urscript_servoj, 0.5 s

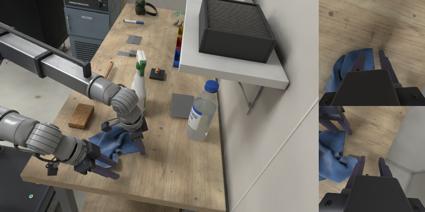R joints 11 72 72 25 -57 -41, 727 -218 71, 60 25 -76, 38 -92 0, 32. L joints -22 168 168 -11 -80 47, 788 -83 22, 24 11 -97, 41 -91 0, 32. Torso joints 663. Camera 837 -596 714, -1 73 -68, 99 12 12
servoj([0.1961, 0.072, 0.072, 0.4410, -1.0006, -0.7206]) # right
rq_move(153) # right
servoj([-0.3865, 0.168, 0.168, -0.1907, -1.3908, 0.8246]) # left
rq_move(153) # left
set_torso([0.663])

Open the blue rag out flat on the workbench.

servoj([0.1951, 0.073, 0.073, 0.4404, -1.0011, -0.7191]) # right
servoj([-0.3850, 0.169, 0.169, -0.1896, -1.3922, 0.8229]) # left
set_torso([0.649])
